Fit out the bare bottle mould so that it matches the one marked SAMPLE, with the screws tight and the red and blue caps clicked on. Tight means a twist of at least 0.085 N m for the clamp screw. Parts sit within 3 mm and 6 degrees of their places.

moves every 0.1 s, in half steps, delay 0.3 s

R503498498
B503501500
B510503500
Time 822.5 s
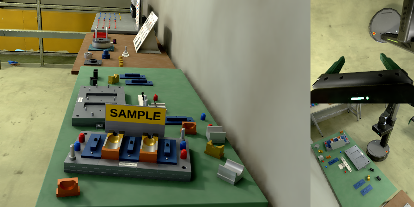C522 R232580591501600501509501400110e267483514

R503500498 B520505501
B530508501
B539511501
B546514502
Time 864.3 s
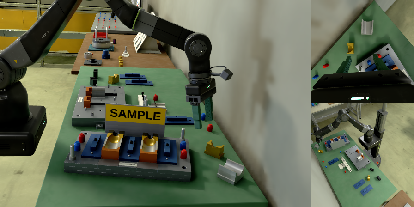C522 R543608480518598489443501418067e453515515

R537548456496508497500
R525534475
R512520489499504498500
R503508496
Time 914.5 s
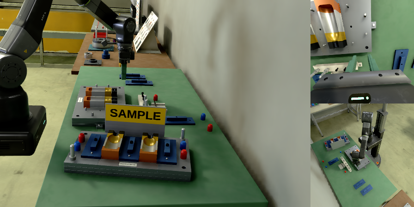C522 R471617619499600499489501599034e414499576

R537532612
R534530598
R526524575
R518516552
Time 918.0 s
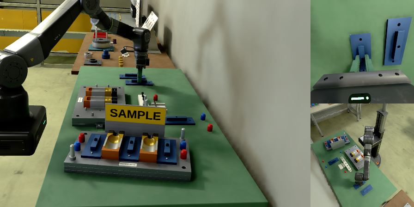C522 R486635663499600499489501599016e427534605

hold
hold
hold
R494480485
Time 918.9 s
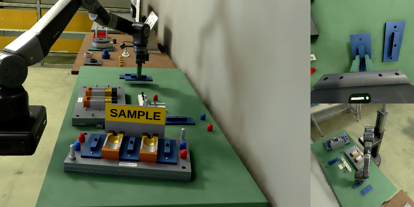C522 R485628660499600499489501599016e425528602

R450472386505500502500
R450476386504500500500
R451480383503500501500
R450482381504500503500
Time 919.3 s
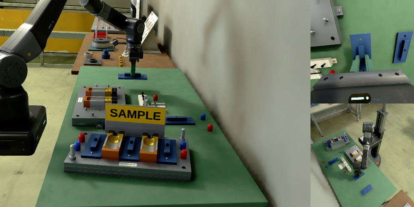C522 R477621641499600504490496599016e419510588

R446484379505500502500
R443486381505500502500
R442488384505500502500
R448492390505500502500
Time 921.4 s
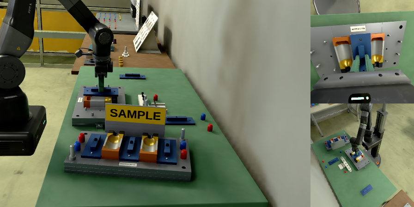C522 R450619577497599515489485598016e401485549

R500504496493500499500
R500506500486500499500
R498508501480500497500
R498508501485500497500
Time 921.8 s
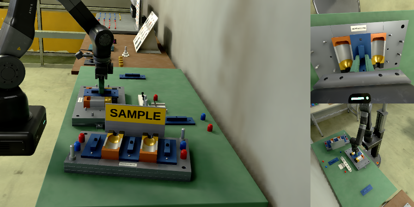C522 R450620577497599514489486598016e403485550

R498506501490500499500
R497506499495500498500
R497510499
R499510498
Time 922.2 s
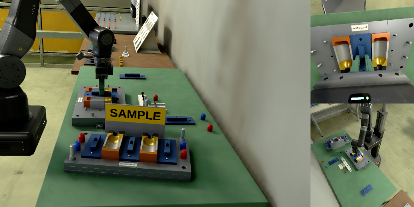C522 R450623577498600502489497599016e404487555

R500508500
R500504500
hold
hold
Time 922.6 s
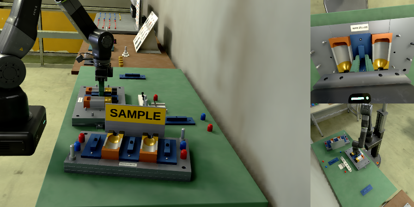C522 R450626578499600500489500599016e406488558

R499500498500498500515
R499500498500498500510
hold
hold
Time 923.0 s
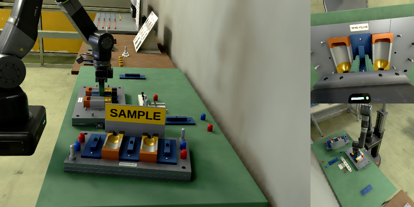C522 R450627578499600500489500599016e407489558

hold
hold
R499486498500502500500
R501464497500504500500
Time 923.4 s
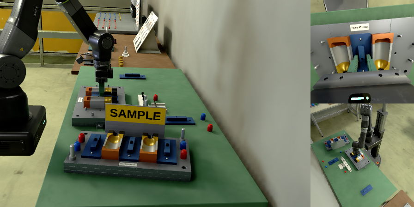C522 R450627578499600500489500599026e407489559

R516450491500520500508
R539450483500546500500
R559460479500570500500
R575468474500588500500
R583478472500596500500
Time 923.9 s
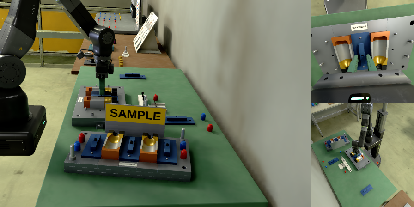C522 R452621577499600500495500600026e403487554

R586484473500598500500
R586490473500600500500
R582494470498600501500
R581500469497600499500
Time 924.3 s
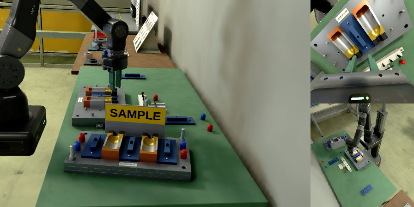C522 R467614572499600501553500585034e408487550

R583504468499600498500
R583508468499600498500
R583514468500600500500
R582518470500598500500
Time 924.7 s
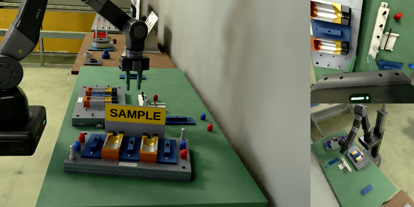C522 R485613565499600501597501526034e419491550

R582522470500598500500
R579528474499596498500
R577536478499594498500
R570540482500584500500
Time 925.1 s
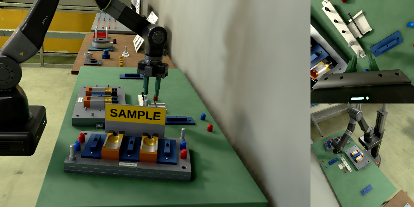C522 R503616559499600501589501454034e432499549

R558542481500570500500
R542538486499552498500
R526530490501536497500
R513518495502520499500
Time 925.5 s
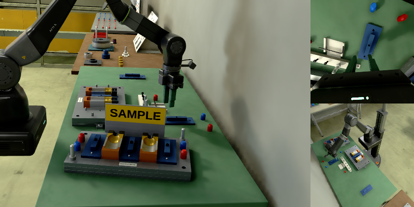C522 R520623554500600501540501408034e446510549

R503508498500508500500
hold
hold
hold
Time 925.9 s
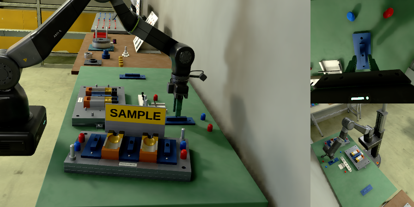C522 R526630552500600501512501401034e452516549

hold
hold
R498498501
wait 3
R498512497
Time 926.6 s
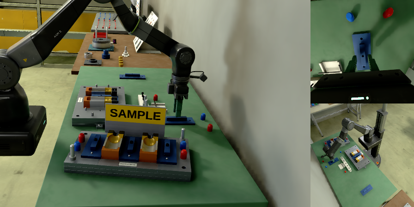C522 R526630552500600501511501401034e453517549

R498524497
R498526497
R498520497
R498510497501500497500
hold
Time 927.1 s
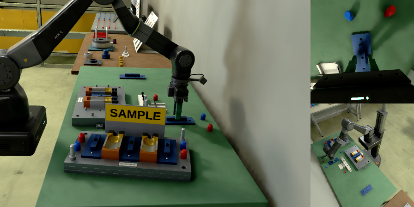C522 R526634552500600501511501401034e454519549

hold
R500498500500500500466
hold
R497498499
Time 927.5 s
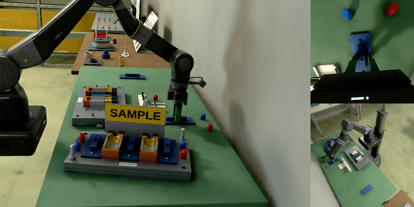C522 R526636552501600501511501401034e455519549

hold
hold
hold
hold
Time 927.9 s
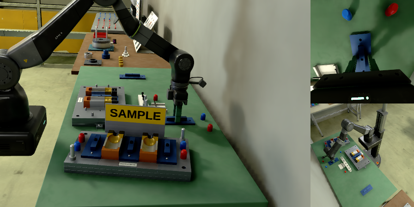C522 R526636552501600501511501401015e455519549

R498490501
R498480501
R500470500
R499468498
R499476498
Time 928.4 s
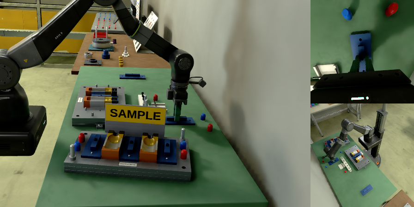C522 R526635552501600501511501401016e454519549

hold
hold
hold
R497470499
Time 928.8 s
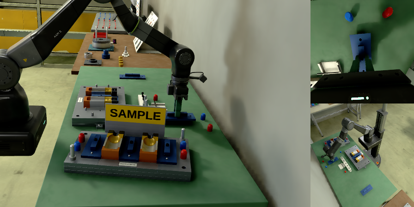C522 R526631552501600501511501401016e453517549

R493446499
R474422498
R449418499
R414428498
R383450496
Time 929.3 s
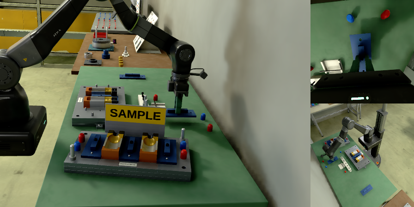C522 R526626552501600501511501401016e450514548

R369472495
R366488494
R367502496
R369508495
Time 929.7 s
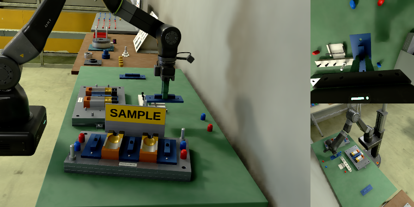C522 R509612551501600501511501401016e434499546

R369512495
R374514495
R388516496
R408518496
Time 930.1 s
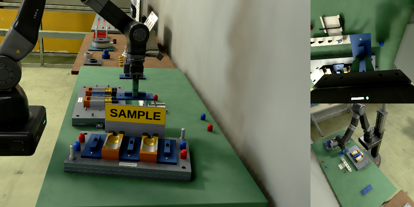C522 R481613550501600501511501401016e416489543

R435514498
R456508499
R477502499
hold
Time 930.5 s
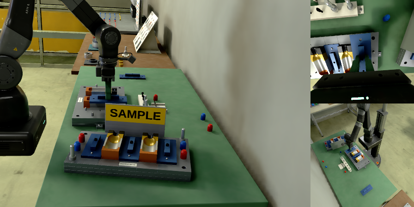C522 R456618549501600501511501401016e402484541

hold
hold
hold
hold
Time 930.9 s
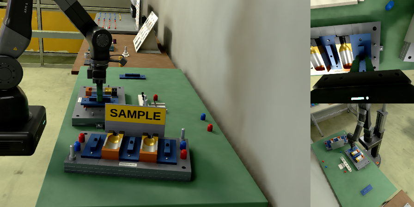C522 R452619549501600501511501401016e401483541

hold
R500496500
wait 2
R499496498
hold
R497500499500502500500
R497504499
R497508499
R499510498
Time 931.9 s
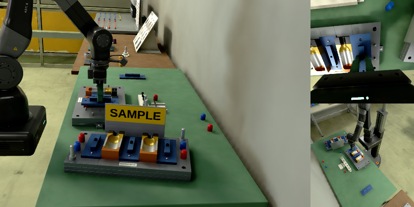C522 R452619549501600501511501401016e402484542

R498510501
R498510501
R498510501
R498508501
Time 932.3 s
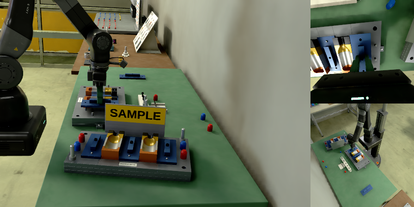C522 R452622549501600501510501401016e405485543

R498506501
R497508499
R497510499
R499510498
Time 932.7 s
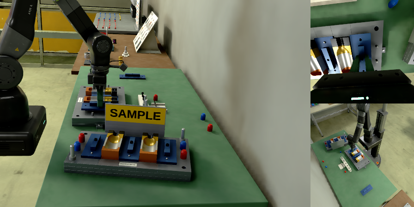C522 R452624550501600501510501401016e407486544

R499506498
hold
hold
R497502499500500500515
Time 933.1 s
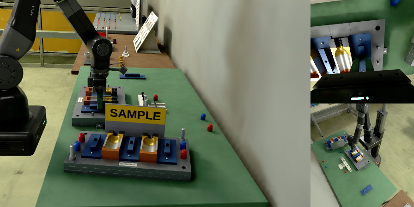C522 R452627550501600501510501401016e410487546

R497502499500500500510
hold
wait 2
R500500500
R500488500
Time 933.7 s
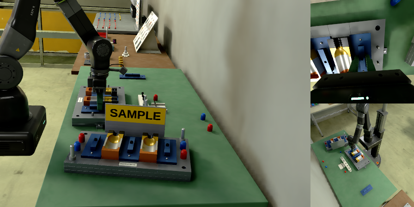C522 R452628550501600501510501401026e410487546

R499466498
R501448513500500500508
R505442538
R512452571
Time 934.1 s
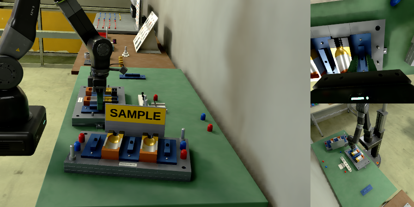C522 R452626550501600501510501401026e409487546

R518472602
R522488621
R522498625
R521504624
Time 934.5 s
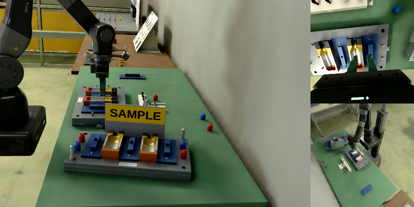C522 R454615560501600501510501400034e400483544

R521506624
R522508625
R522508625
R521510624
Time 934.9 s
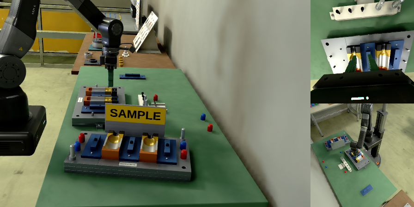C522 R458615587501600500510500400034e404487556

R521512624
R520516622
R519516620
R521516619
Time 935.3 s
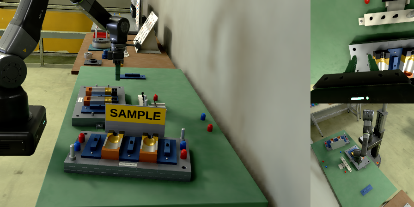C522 R463617614500600500510500400034e409495571

R523514620
R523516620
R520518622
R519522620
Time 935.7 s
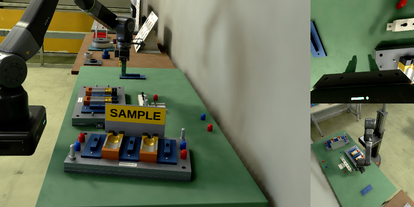C522 R467621641500600500510500400034e413506587

R518526618
R516526606
R511522590
R510516568
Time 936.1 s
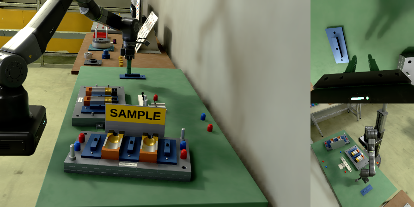C522 R472625667500600500510500400034e417523603

R507512546
R503506526
hold
hold
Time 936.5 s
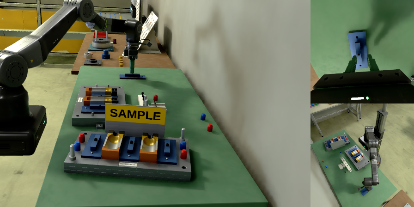C522 R474630685500600500510500400034e419544615

R499498498
hold
hold
R498510497
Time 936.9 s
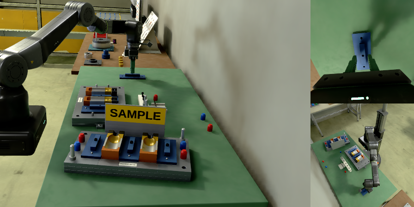C522 R474631688500600501510501401034e420549617

R499520494
R499524494
R500518496
hold
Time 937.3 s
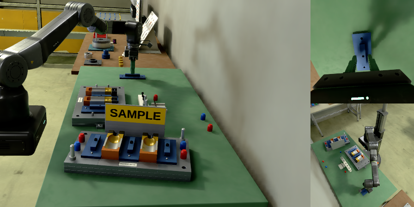C522 R475632688500600501510501401034e420549617

R499500498
R499498498500498500466
hold
hold
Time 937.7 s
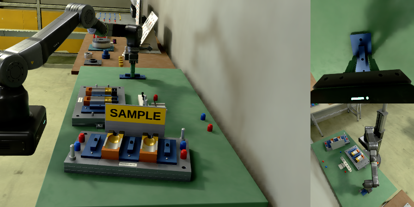C522 R475636687500600501510501401034e420551617

hold
hold
hold
R497494499
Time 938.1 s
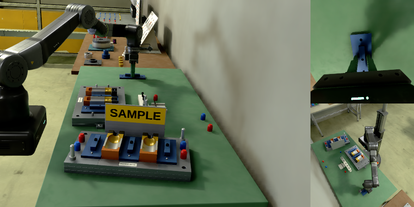C522 R475636687500600500511500401016e421551618

R498486497
R498476497
R498468497
R499470498
R499476498
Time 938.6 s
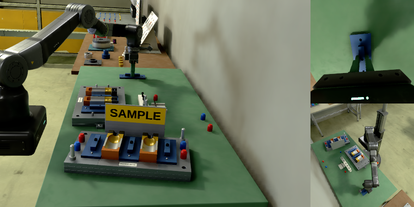C522 R475635687500600500511500401016e420551617

hold
hold
hold
hold
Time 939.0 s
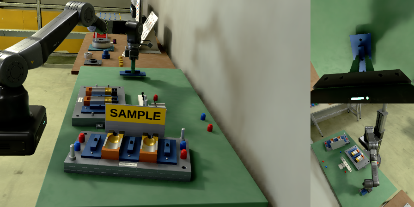C522 R475631687500600500511500401016e420549617

hold
R496492497
R495492496
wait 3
R494478481
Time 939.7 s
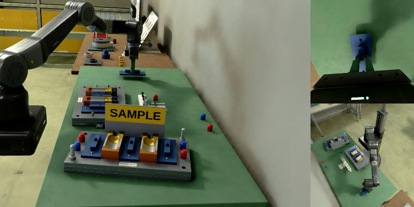C522 R475631687500600500511500401016e420548617

R488464458
R477454430
R466456407
R460458387
R456462376
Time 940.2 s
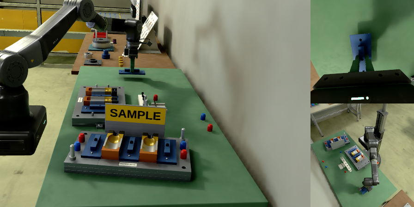C522 R473627682500600501511501401016e418536611

R450468370
R446472370
R449480372
R453486375
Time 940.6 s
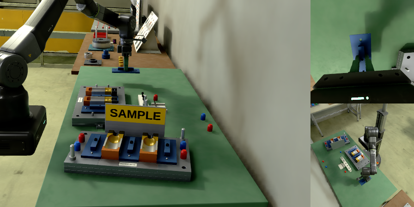C522 R466620661501600501511501401016e413517599

R455490374
R456492376
R461498389
R466502407
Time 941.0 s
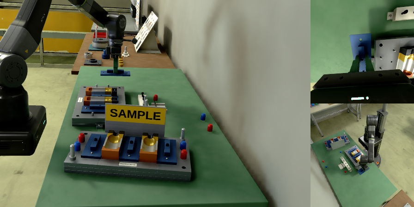C522 R456617634501600501511501401016e406500582

R476506433
R484506454
R492504477
hold
